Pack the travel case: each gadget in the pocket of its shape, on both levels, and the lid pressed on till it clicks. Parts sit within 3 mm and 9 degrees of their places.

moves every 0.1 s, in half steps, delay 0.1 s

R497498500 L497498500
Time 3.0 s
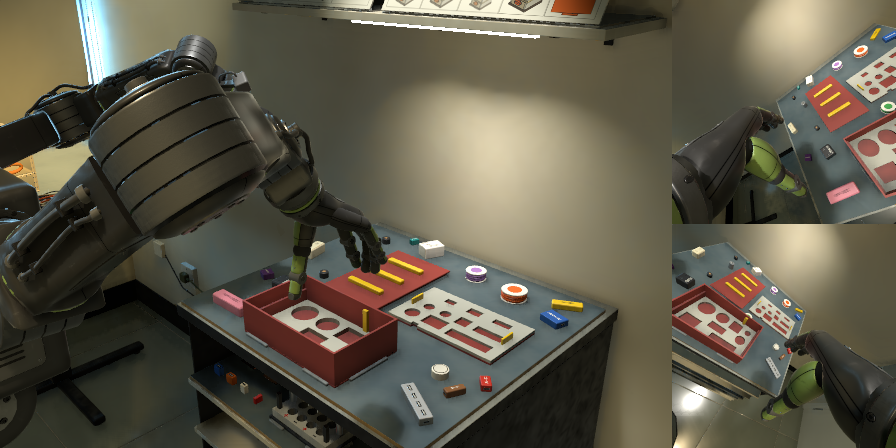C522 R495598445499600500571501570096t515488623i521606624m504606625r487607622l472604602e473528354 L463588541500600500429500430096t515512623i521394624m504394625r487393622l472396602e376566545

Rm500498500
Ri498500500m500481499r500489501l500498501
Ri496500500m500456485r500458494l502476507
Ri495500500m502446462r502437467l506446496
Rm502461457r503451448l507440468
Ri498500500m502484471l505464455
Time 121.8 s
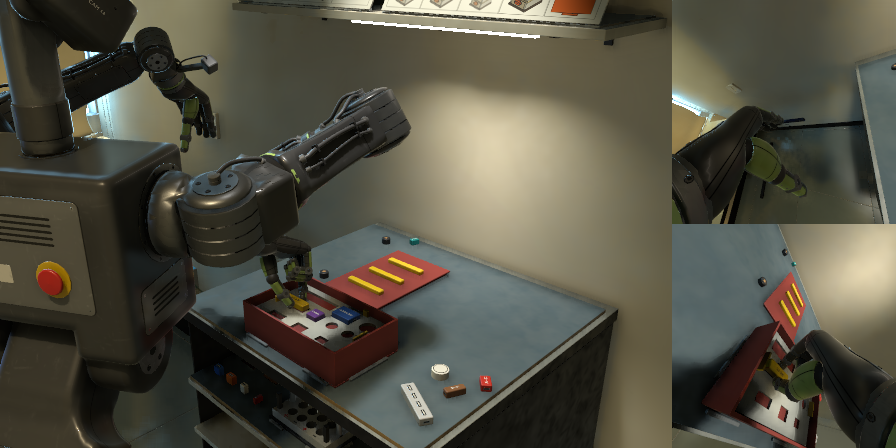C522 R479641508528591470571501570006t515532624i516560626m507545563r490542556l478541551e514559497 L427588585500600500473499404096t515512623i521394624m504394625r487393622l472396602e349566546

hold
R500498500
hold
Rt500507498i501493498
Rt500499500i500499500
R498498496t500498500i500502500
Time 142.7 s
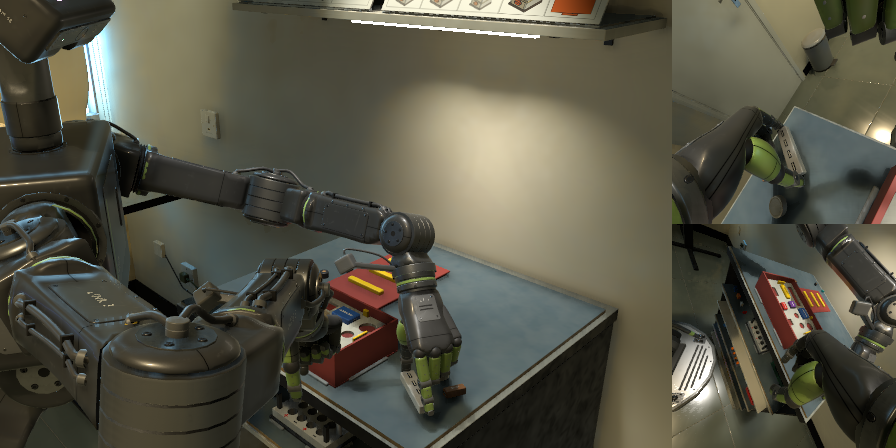C522 R484632437500600501513499599024t515520624i515574625m507544574r490540566l478539560e471565341 L527645452499600501475499597056t515501625i515405627m506457568r491460561l479461555e469599525

L457422568499484502500m500500497r499500497l500499498
L445448589499480502500
L438474601502478501500m500499498r500499498l500499498
L434492603502476501500e433500605
L434502603499474502500e424498600
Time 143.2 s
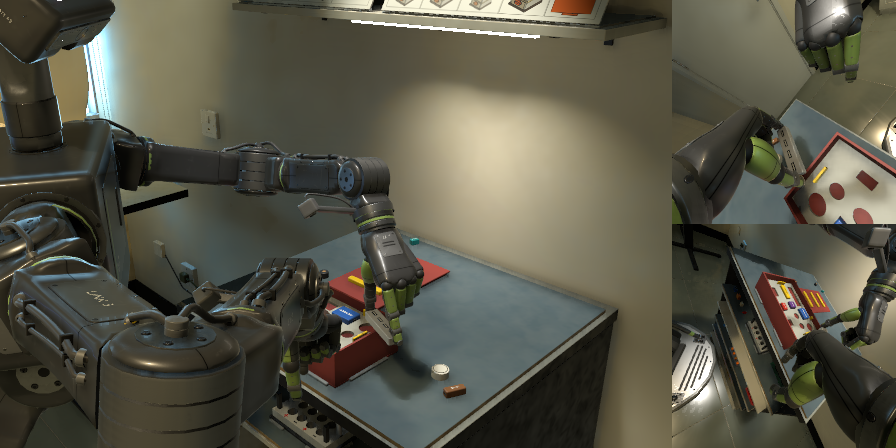C522 R484632437500600501513499599024t515520624i515574625m507544574r490540566l478539560e471565341 L515630473499600501459499591056t515501625i515405627m506456564r490459557l478459552e461594549

L434504603499476502500m500499499r499499499l500499499
L435504604500476503500
L435506604500476503500
L438514601502476501500r500498499
L441522594500478500500
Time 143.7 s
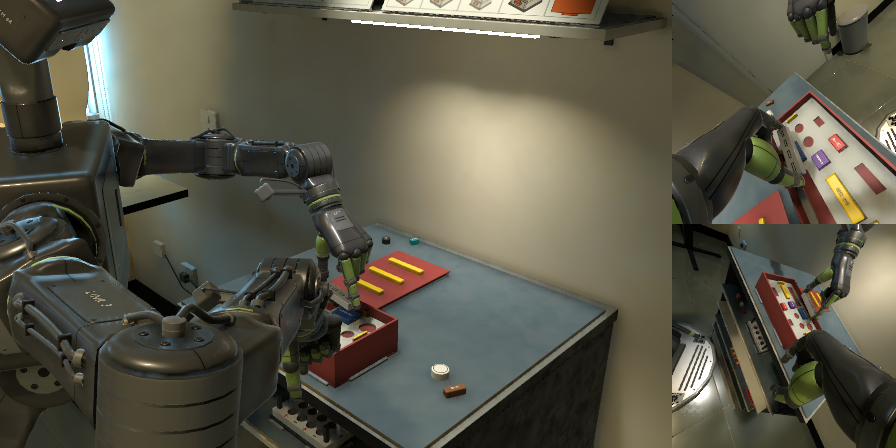C522 R484632437500600501513499599024t515520624i515574625m507544574r490540566l478539560e471566340 L498632501499600500439499579057t515501625i515405627m506455563r490458556l478458551e437594573

L457532568500484500500
L473536540502490501500
L488526519
hold
hold
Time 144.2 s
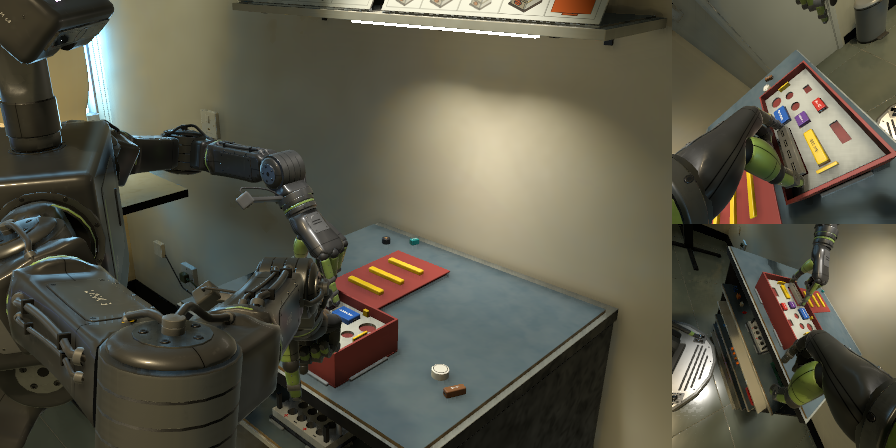C522 R484632438500600501513499599024t515520624i515574625m507544574r490540566l478539560e471566341 L490639514498600501431499572057t515501625i515405627m506455563r490457556l478458551e419593582

hold
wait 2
L498498499
L500498497
hold
hold
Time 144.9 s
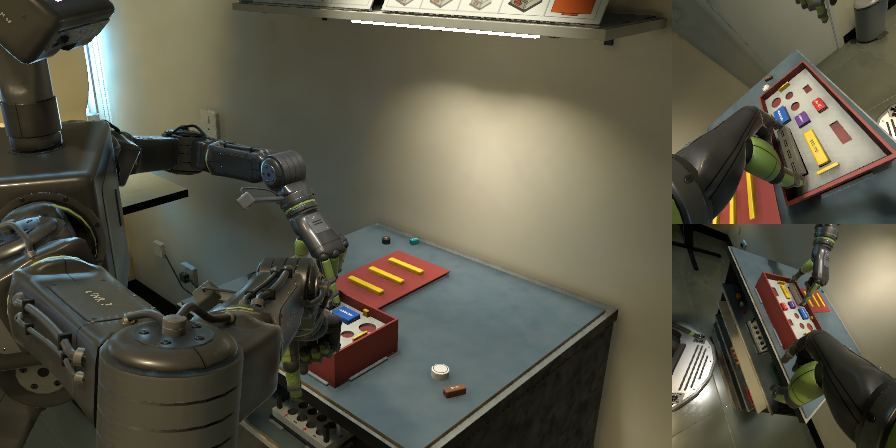C522 R484632438500600501513499599024t515520624i515574625m507544574r490540566l478539560e471566341 L490639514498600501431498572057t515501625i515405627m506455563r490457556l478458551e419593582

hold
L499500502498498499500
L498500503497498498500
L499502502
L497506500498500499500
L498508499
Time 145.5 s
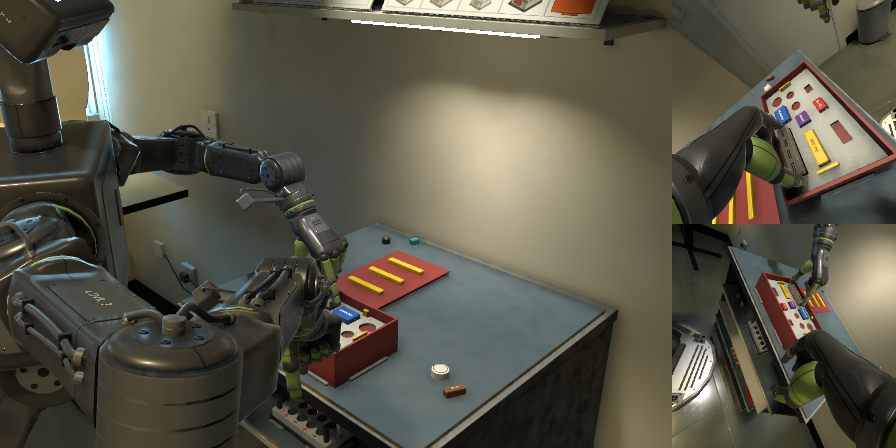C522 R484632438500600501513499599024t515520624i515574625m507544574r490540566l478539560e471566341 L490640514499600499430500572057t515501625i515405627m506455563r490457556l478458551e418593582

hold
L498502499
hold
L497498500
hold
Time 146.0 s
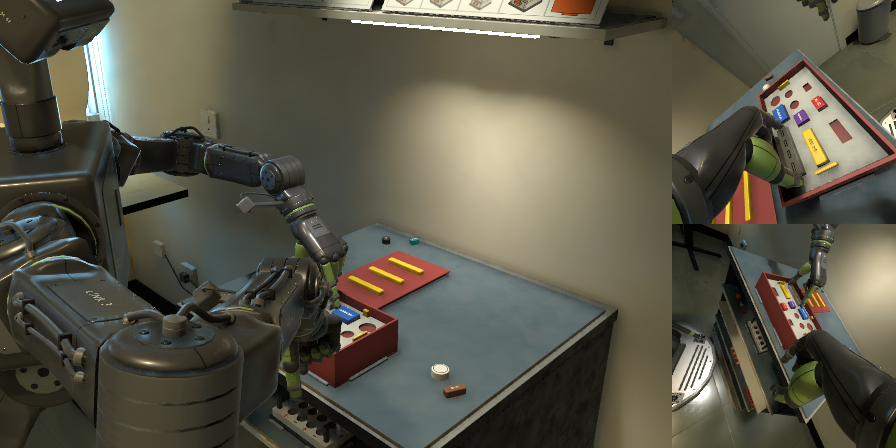C522 R484632438500600501513499599024t515520624i515574625m507544574r490540566l478539560e471566341 L490641514500600499430500572057t515501625i515405627m506455563r490457556l478458551e418594582

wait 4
L497498500
Lt502490501
L496498502
hold
hold
Lt500490501
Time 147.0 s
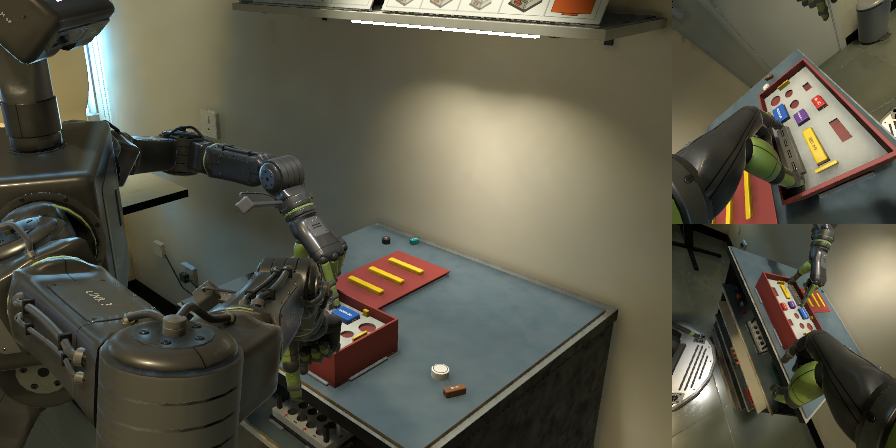C522 R484632438500600501513499599024t515520624i515574625m507544574r490540566l478539560e471566341 L490641514500600499430500572057t516501625i515405627m506455563r490457556l478458551e417594582

hold
Lt500495501i500504501
Lt501500500i500499500
Lt501500500
Lt500499500
Li500501500
hold
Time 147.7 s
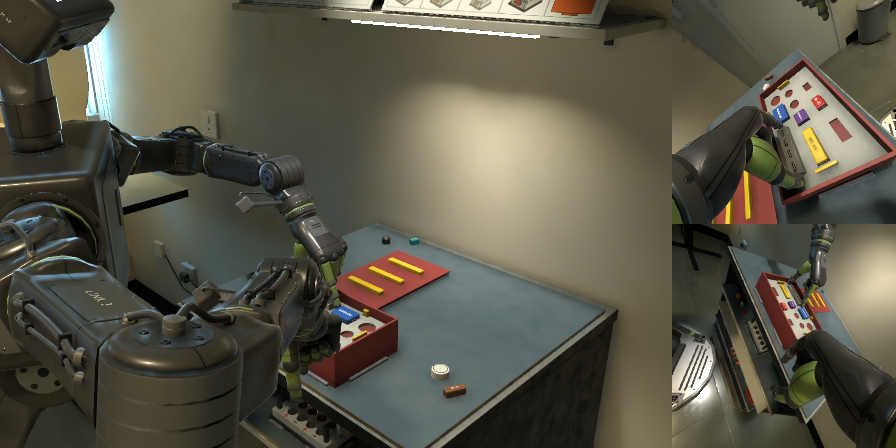C522 R484632438500600501513499599024t515520624i515574625m507544574r490540566l478539560e471566341 L489641514500600499430500572059t516502625i515403626m506455563r490457556l478458551e417594582

hold
Lt500500501i500498500
Li500497499
hold
Li500501500
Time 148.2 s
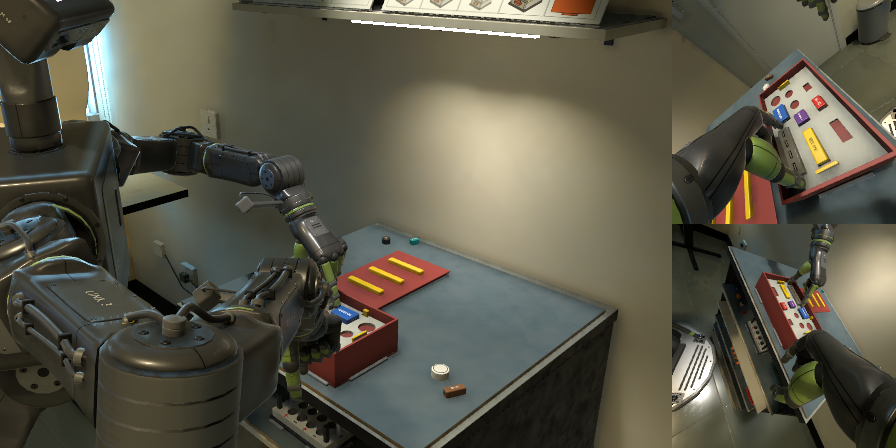C522 R484632438500600501513499599024t515520624i515574625m507544574r490540566l478539560e471566341 L489641514500600499430500572060t516503625i515403626m506455563r490457556l478458551e417594582

hold
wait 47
L498494499
L498488499
L498472499
L497462500t500503499i500498500m500501503r500501502l500501501
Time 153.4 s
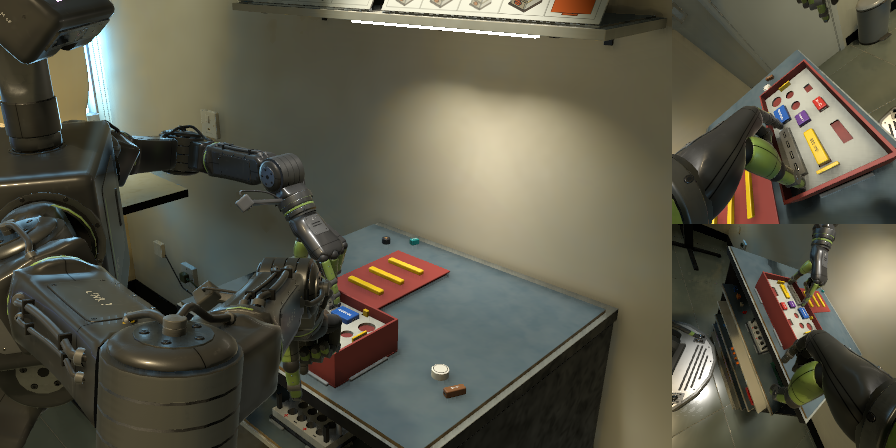C522 R484632438500600501513499599024t515520624i515574625m507544574r490540566l478539560e471566341 L490640514499600499430500572059t516503626i515404626m506455563r490457556l478458551e417594582

L497472500t499504499i500496499m500502506r500504504l501503503
Lt499505499i500495499m500502507r500501505l501502505
Lm500500506r500501503
Li500496499m500500505r500499504l500500502
L500496503t500494500i500503500r500501505l500500504
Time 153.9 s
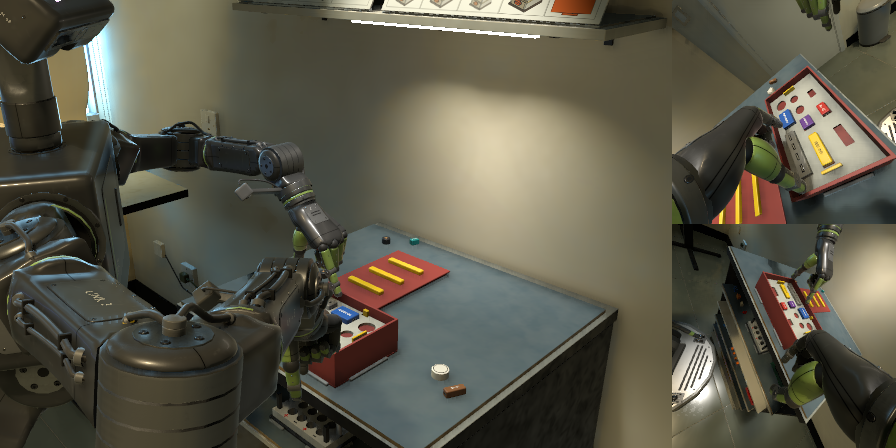C522 R484632438500600501513499599024t515520624i515574625m507544574r490540566l478539560e471566341 L490635514500600499430500572065t515508624i515400626m506457571r490459561l479461556e418592583

L511486521500492500500t500488500i500510500m500500502
L525476545500480500500t500489500i500511500
R497498500 L546476574500468500500t500490500i500510500r500500501
L561484597500458500500t500488500i500511500e492480507
L567490609500452500500t500488500i500511500e500484503
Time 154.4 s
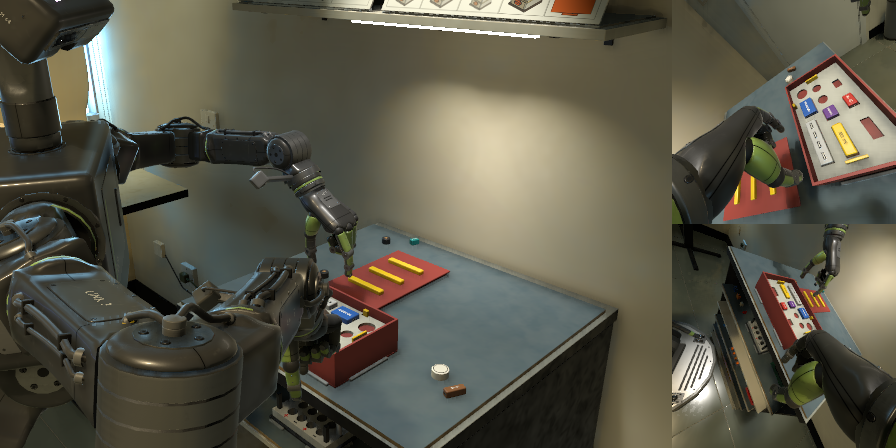C522 R484632438500600501513499599024t515520624i515574625m507544574r490540566l478539560e471566341 L497631526499600499419500558044t515494625i515413626m506457574r490460566l478461559e416590584

L567492612500452500500t500490500i500510500
L569494610501454498500t500498500i500503500
L569494610503454500500t500499500i500503500
L569494610503452500500t500501499i500503499
L570494611501452498500t500495499i500508499m500500499r500500499l501500499
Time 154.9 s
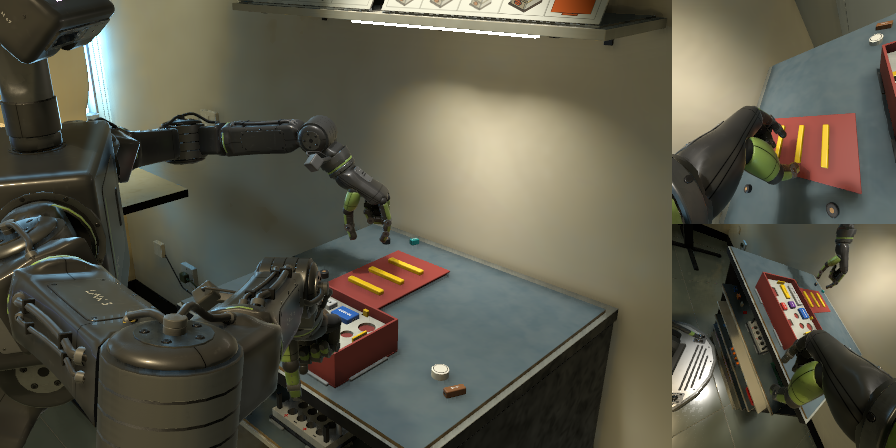C522 R484632438500600501513499599024t515520624i515574625m507544574r490540566l478539560e471566341 L516630556499600499402499518028t515484625i515424626m506457574r490460566l478461559e419588583

L571494610501452498500t500498500i500502500m499500500r500501500l501500500
L570494609501452498500t500493499i500505499m500500499r500500499l500500499
L568494607503452500500t499500500i500496500m500500501r500500501l500500501
L566494603503454500500t500501500
L559494590503460500500t500503501
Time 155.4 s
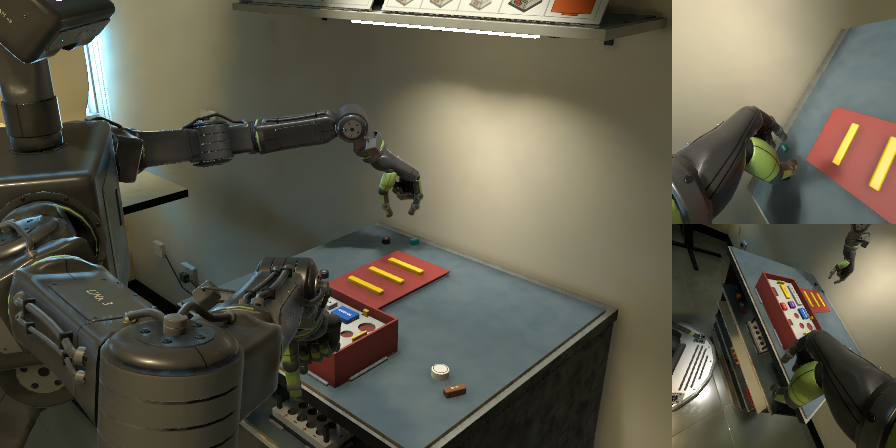C522 R484632438500600501513499599024t515520624i515574625m507544574r490540566l478539560e471566341 L535629586499600498403499474022t515479624i516428625m506457574r490460566l479461559e434588577

L547496570501470498500
L526496538503482500500
L509496512
hold
L498496499501500498500
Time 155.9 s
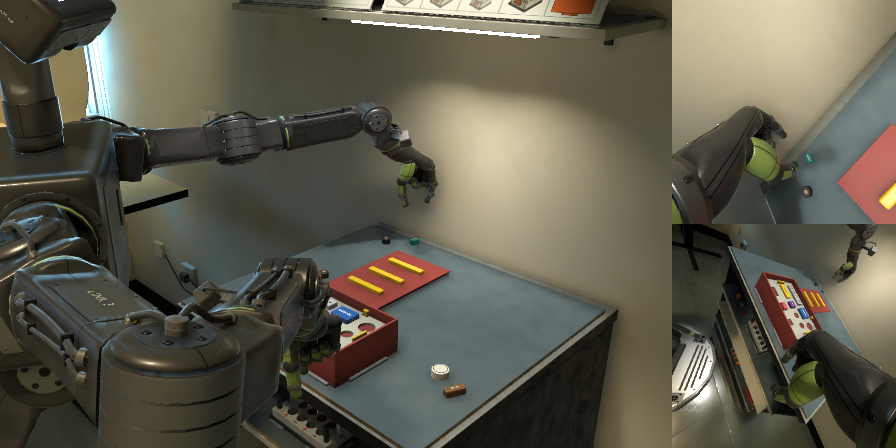C522 R484632438500600501513499599024t515520624i515574625m507544574r490540566l478539560e471566340 L543629599499600499410498457026t515481625i516425625m506457574r490460566l479461560e449584567

L498498499
hold
hold
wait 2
L497504498t500494500i500504500
L497512498
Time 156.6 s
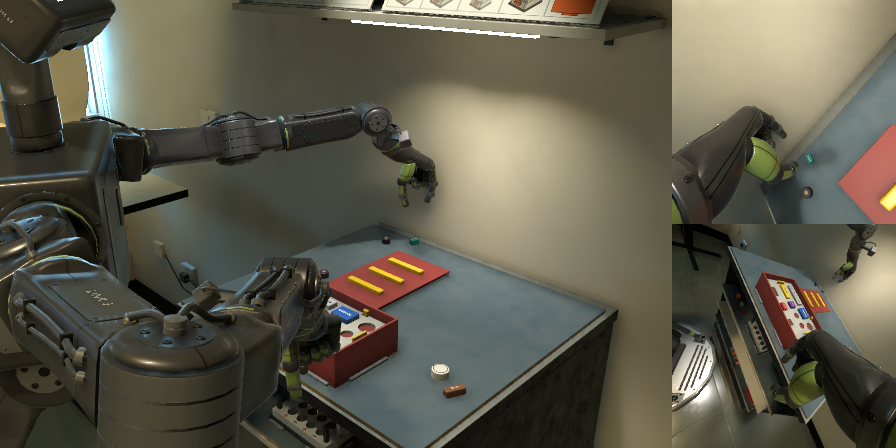C522 R484632438500600501513499599024t515520624i515574625m507544574r490540566l478539560e471566340 L543629599499600499410499457025t515481625i516425625m506457574r490460566l479461560e448584567

L497524498503502500500i500504500
L497534498i500501500
L496544499t500494498i500505499m500500499r500500498l500500499e500514497
L496548499t500498499i500501500r500500499l501500500
L497552500t500494499i500505499m500500498r500500499l500500499
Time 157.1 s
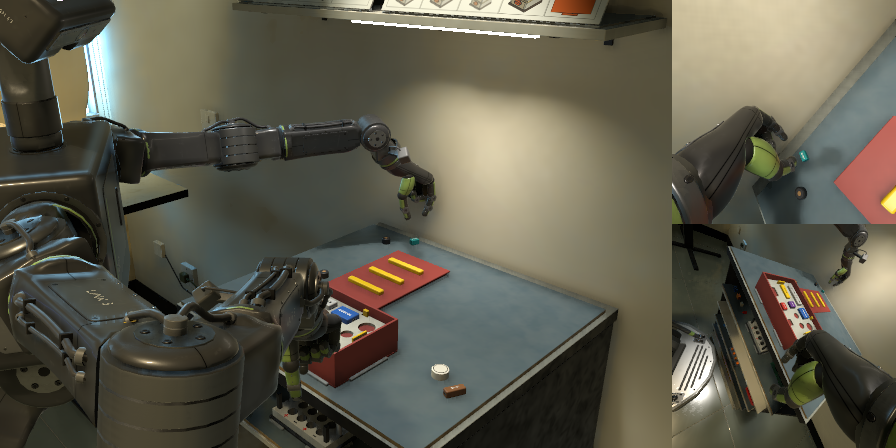C522 R484632438500600501513499599024t515520624i515574625m507544574r490540566l478539560e471566340 L543638598499600500410500457014t515473624i516431625m506457574r490460566l479461559e448587567

L500554497t501491498i501508498m500500497r500500497l500500497
L500552497t500503501i500498501m500500501r500500501l500500501
L498544499i499496501
L497526500r500500502l500500502
Li499499500
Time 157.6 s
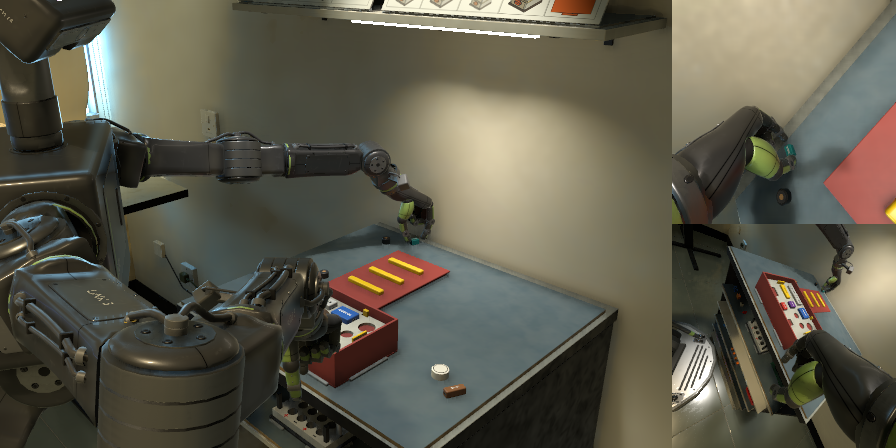C522 R484632438500600501513499599024t515520624i515574625m507544574r490540566l478539560e471565340 L543652598499600500409499458014t515473624i516431625m506457574r490460566l479461560e450593564

Lt500502500
Lt500501500
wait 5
L497494500t500495500i500504500
hold
Lt500495500i500504500
Lt500496500i500504500
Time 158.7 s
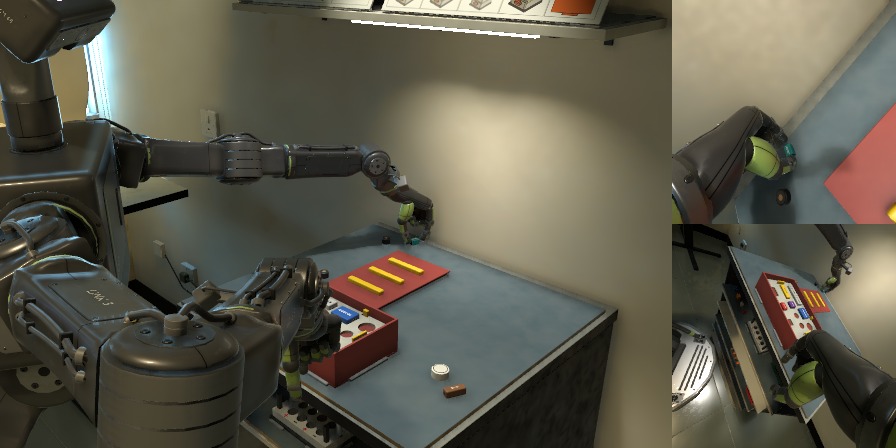C522 R484632438500600501513499599024t515520624i515574625m507544574r490540566l478539560e471565340 L543652599499600500409500458012t515472624i515433625m506457574r490460566l478461560e450593563

Lt500496500i500504500
Lt500496500i500505500
Lt500498499i500503499
L497494495t500493498i501507498m500500498r500500498l501500498
L491476483500504500500t501488496i502511496m500500497r500500497
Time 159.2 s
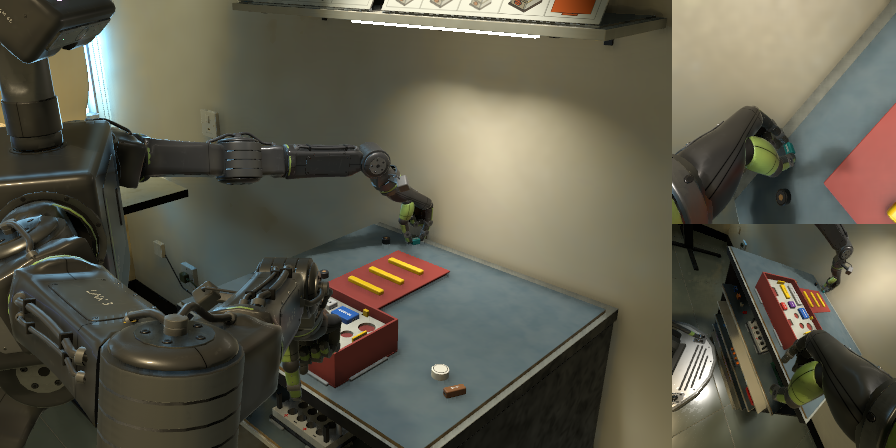C522 R484632438500600501513499599024t515520624i515574625m507544574r490540566l478539560e471565340 L543652599500600500409500457007t515469624i515437625m506457574r490460566l478461560e450593563

L482458468500510500500t501487496i502511496m500500497r500500497l501500497
L470454441500518500500t501487496i502512496m500500497r500500497
L459462417500526500500m500500497r500500497l501500497
L454470397500532500500m500500497r500500497e442494541
L451476388499534502500m500500497r500500497l500500498
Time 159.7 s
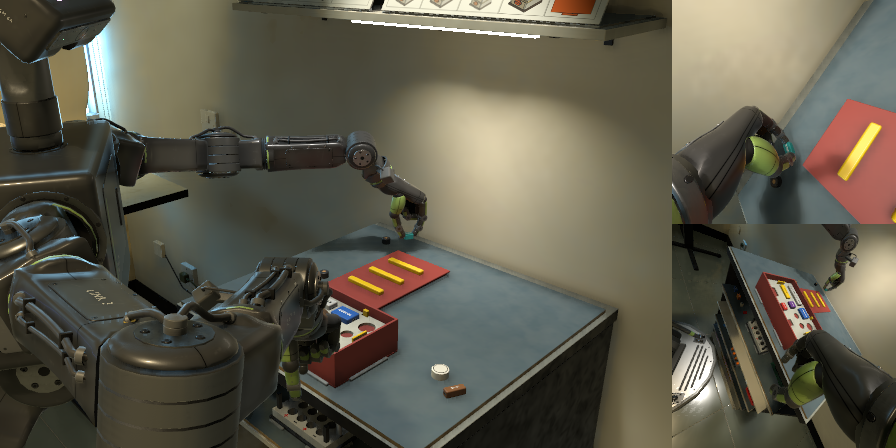C522 R484632438500600501513499599024t515520624i515574625m507544574r490540566l478539560e471565340 L536643584500600501404501472006t515467624i516438625m506456569r490460561l479461555e438593573

L448480382499536502500m500500497r500500497l500500498
L448482382499536502500
L447482379499536502500m500500497r500499498l500499498
L448482382499536502500
L448482382499536502500
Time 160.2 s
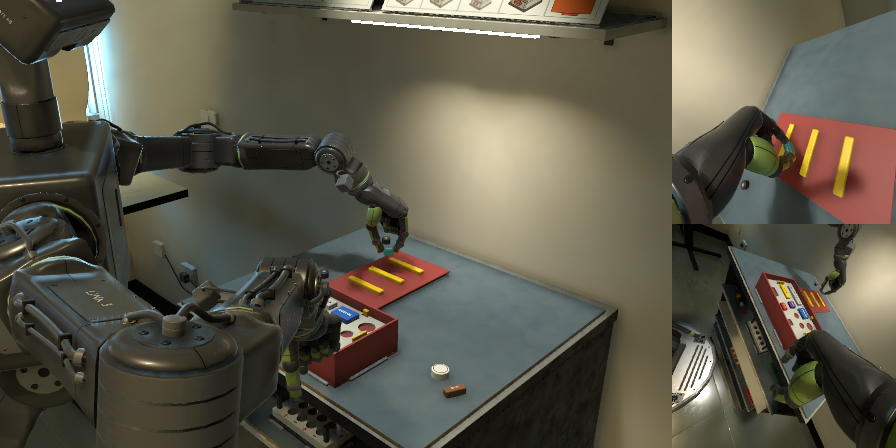C522 R484632438500600501513499599024t515520624i515574625m507544574r490540566l478539560e471566340 L523638553500600501400500504006t515467624i516438625m507456565r491460558l479460552e427592579

L449482381499538502500m500499499r499499499l500499499e499496502
L449482381499538502500e507498498
L449480384499536502500e516500492
L449482381499536502500r500498499l500499500e524504489
L449482381500536500500e532502485
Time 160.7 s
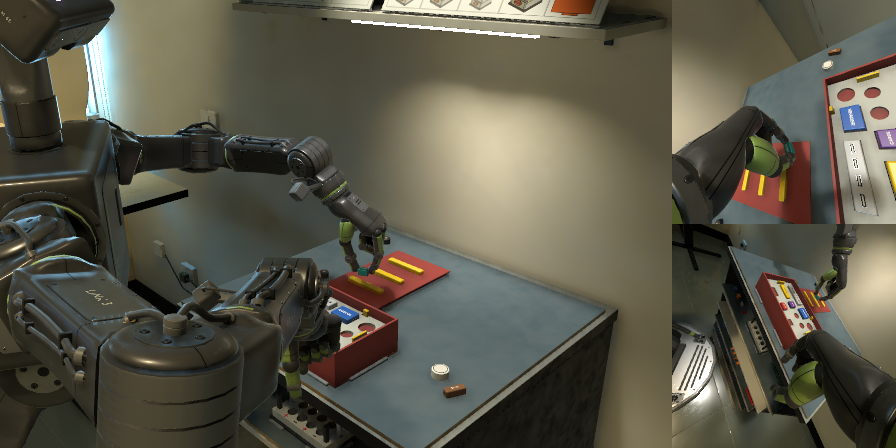C522 R484632438500600501513499599024t515520624i515574625m507544574r490540566l478539560e471565341 L509633522500600501407499536006t515467624i516438625m507455563r490459556l478459551e427592579

L448484382500536500500
L448482385499536502500
L450494386499534502500
L450512389499534502500
L460532415497526500500
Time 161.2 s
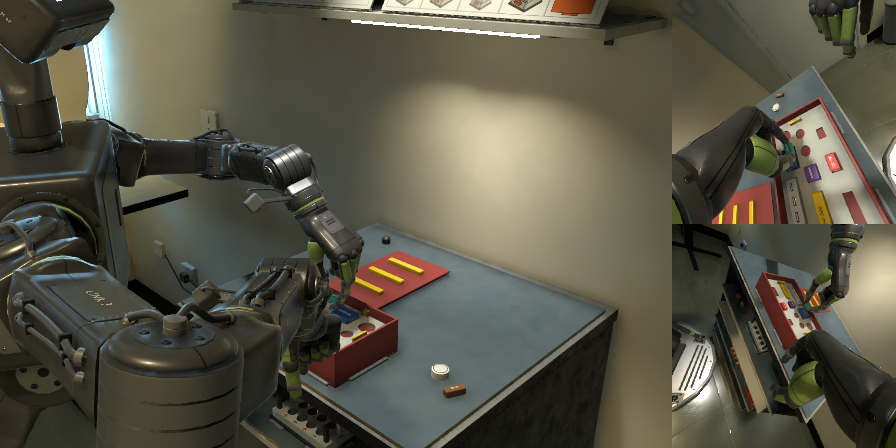C522 R484632437500600501513499599024t515520624i515574625m507544574r490540566l478539560e471566341 L496631490500600501424499565006t515467624i516438625m507455563r490457556l478458551e438594572

L477546451498516499500
L489538479
L495516496500502500500
L497500500
hold
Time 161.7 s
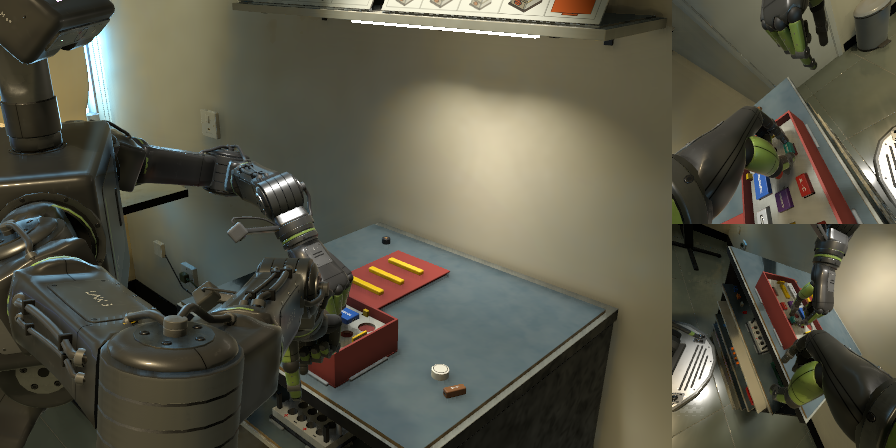C522 R484632437500600501513499599024t515520624i515574625m507544574r490540566l478539560e471566341 L491639481500600501431499572006t515467624i516438625m507455563r490457556l478458551e443600567

hold
L499500502497500500500
L499502504496498502500t502488497
L499504504497498500500
L499504502
L499506502
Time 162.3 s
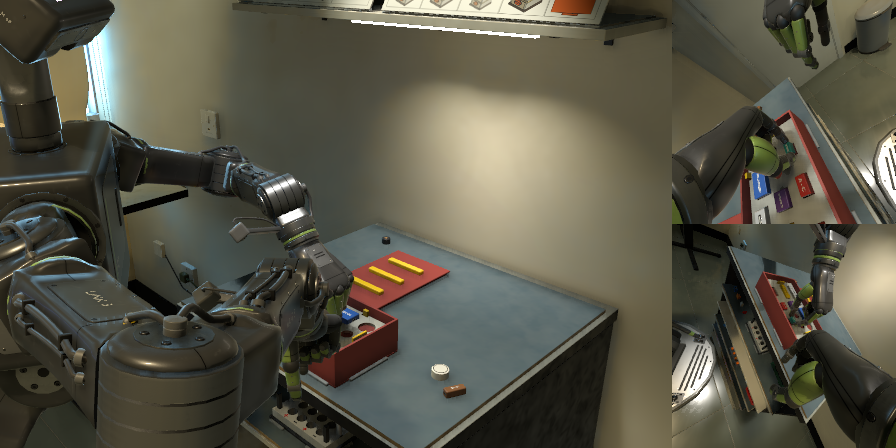C522 R484632437500600501513499599024t515520624i515574625m507544574r490540566l478539560e471566341 L492640481500600499430500572006t516467624i516438625m507455563r490457556l478458551e442600567

L499504502
hold
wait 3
L497500500
L496500502
hold
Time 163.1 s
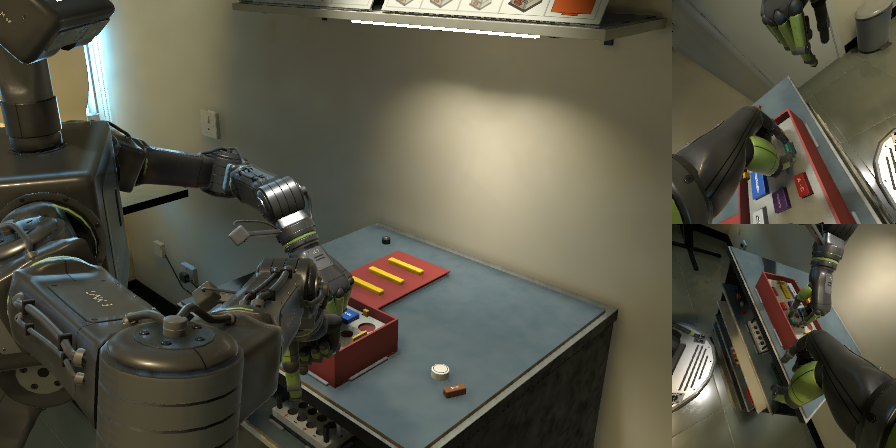C522 R484632437500600501513499599024t515520624i515574625m507544574r490540566l478539560e471566341 L492641481500600499430500572006t516467624i516438625m507455563r490457556l478458551e442601567

hold
Lt501489496i501510497
Lt501495499i501505499
Lt500501500i500499500
Lt500503500i500498500
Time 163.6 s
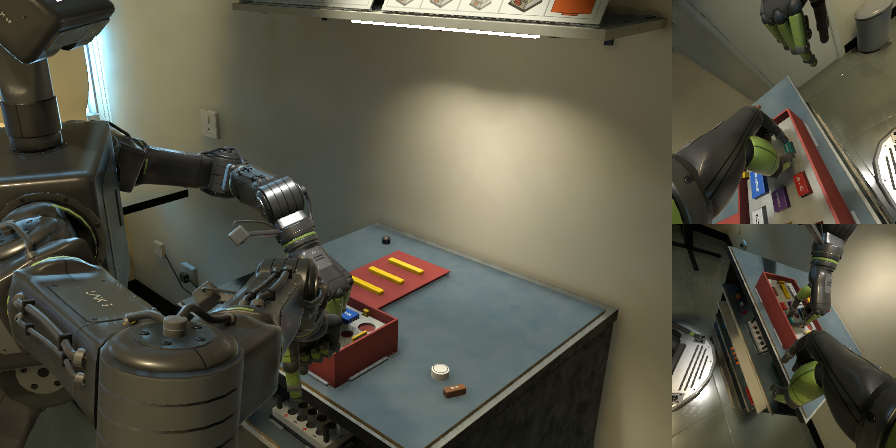C522 R484632437500600501513499599024t515520624i515574625m507544574r490540566l478539560e471566341 L491641481500600499430500572007t516468624i516437625m507455563r490457556l478458551e441601567

Lt500504500i500496500
Lt500513500i500489500m500501503r500501502l500501501
Lt500511500i500491500m500500506r500502506l501502505
Lm500500506r500500505l500501503
Lm500500506r500501503l501502504
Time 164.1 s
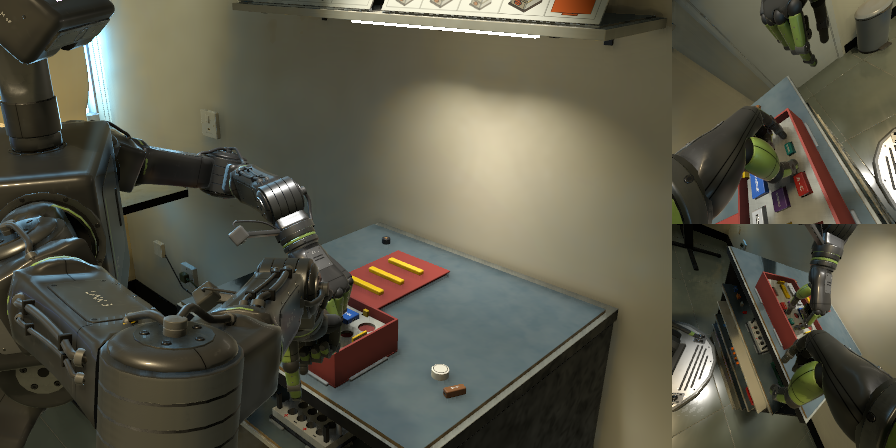C522 R484632437500600501513499599024t515520624i515574625m507544574r490540566l478539560e471566341 L491641481500600499430500572024t516480624i515426625m507456568r490459560l478460554e441601567

Lm500501505r500500502l501502503
Lr500500502
Lr500500502l500500502
Lm500500501r500500502
L499496502r500500502
L499492502l500499501
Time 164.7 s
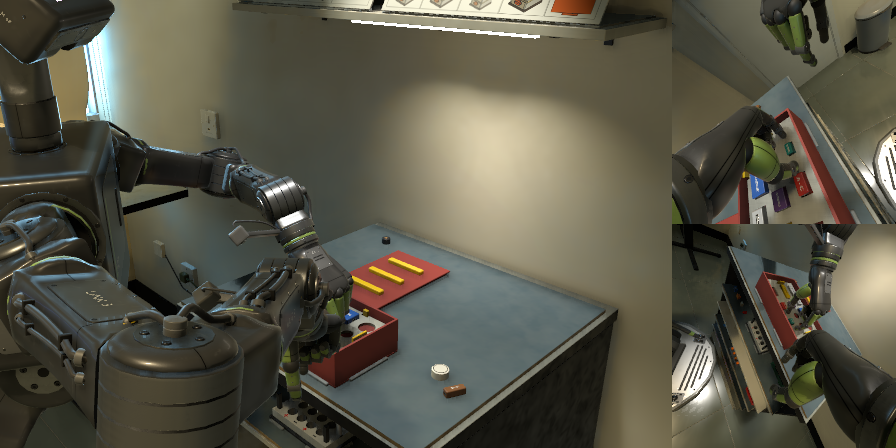C522 R484632437500600501513499599024t515520624i515574625m507544574r490540566l478539560e471566341 L491641481500600499430500572025t516481624i515426625m507457574r490459564l479461558e441601567

L499482502r500501501
L497470500r500501501
L497474500
hold
hold
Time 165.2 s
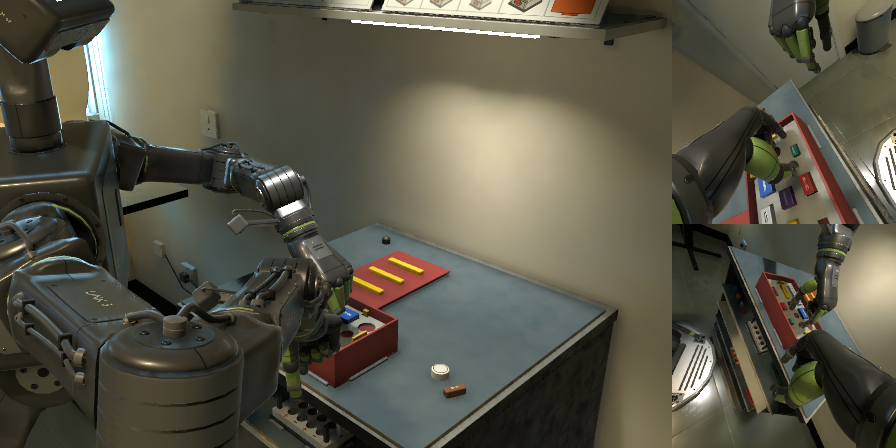C522 R484632437500600501513499599024t515520624i515574625m507544574r490540566l478539560e471566341 L491636481500600499430500572025t516481624i515426625m507457574r490460566l478461559e442599568

L519486492499488502500t500503500i500497500
L545476482496472502500t500507500i500493500
L573478469493454505500
L593486459492442507500
L603492456492434504500e567502418
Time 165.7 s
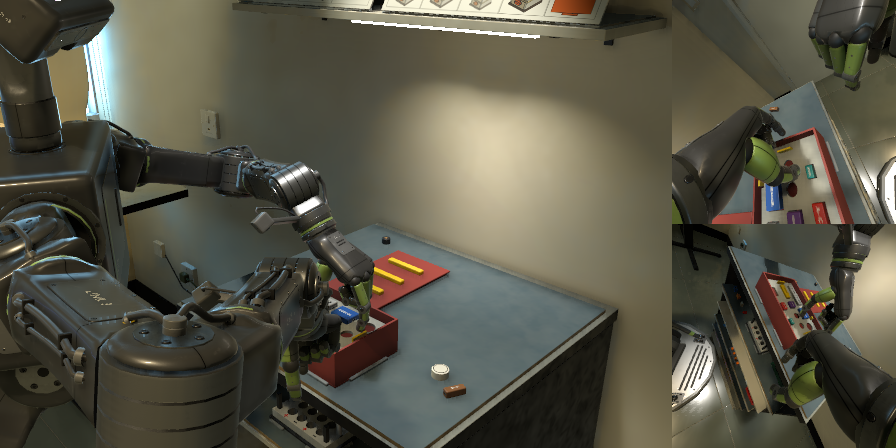C522 R484632438500600501513499599024t515520624i515574625m507544574r490540566l478539560e471566341 L503633476497600495415500552035t515487624i515419625m507457574r490460566l478461559e449599561

L606496456490432503500e562500411
L604500455490432500500
L604506455490432500500
L599528458491436498500
L588550463492442497500
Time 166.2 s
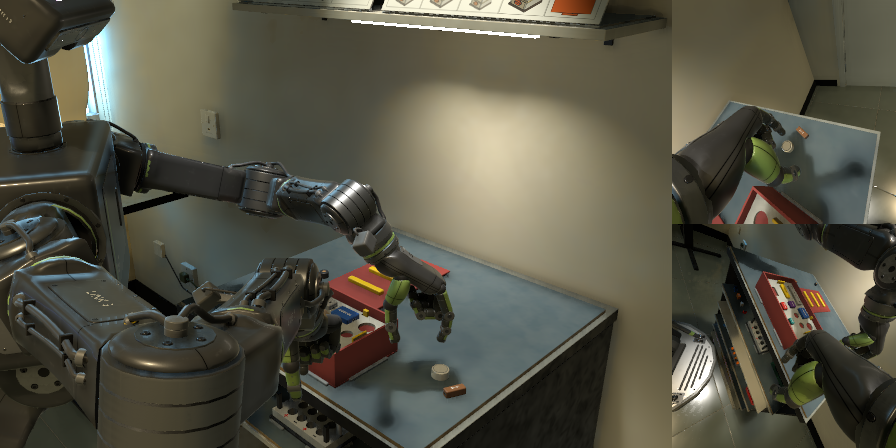C522 R484632437500600501513499599024t515520624i515574625m507544574r490540566l478539560e471565341 L532634464500599485400499493036t515488624i515419625m507457574r490460566l478461559e465600536

L557566476494460498500
L526564490497480498500
L507540501
L500512503
hold
